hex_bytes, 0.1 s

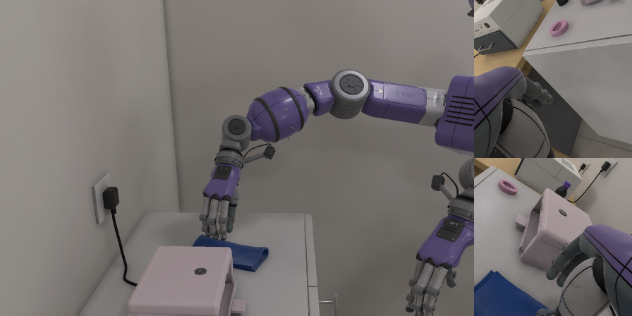R -45 481 1005, -6 99 -16, -32 -17 -93, 37, tips 15 21 124, 21 73 125, 4 73 125, -12 74 122. L 317 505 776, 0 100 0, 78 0 63, 96, tips 15 12 123, 21 -106 124, 4 -106 125, -13 -107 122. Camera 1354, -1 30 95, 100 4 0

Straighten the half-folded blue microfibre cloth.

7F980080C8127FE80F9CD8008008008008008008008008008008008007FF800800800800800000800800800800800800800800800800800800
